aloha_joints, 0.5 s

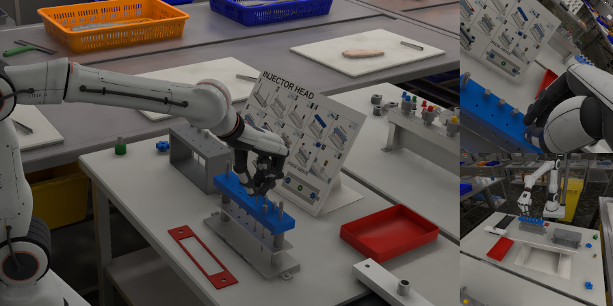R joints 29 -10 113 8 44 -42, 552 -196 1039, 7 -3 -100, 98 -17 7, 0, tips 21 54 177, 34 74 178, 9 76 178, -15 60 82, -31 59 74. Torso joints 401. Base. Camera -425 -1088 1811, 62 63 -46, 72 -69 4
[0.506, -0.170, 1.975, 0.135, 0.776, -0.731, 0.00, 0.021, 0.054, 0.177, 0.034, 0.074, 0.178, 0.009, 0.076, 0.178, -0.015, 0.060, 0.082, -0.031, 0.059, 0.074, 0.401, 0.000, 0.000, 0.000]

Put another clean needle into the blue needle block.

[0.505, -0.160, 2.007, 0.167, 0.729, -0.740, 0.00, 0.022, 0.060, 0.175, 0.033, 0.071, 0.177, 0.009, 0.073, 0.177, -0.015, 0.060, 0.081, -0.030, 0.058, 0.075, 0.401, 0.000, 0.000, 0.000]
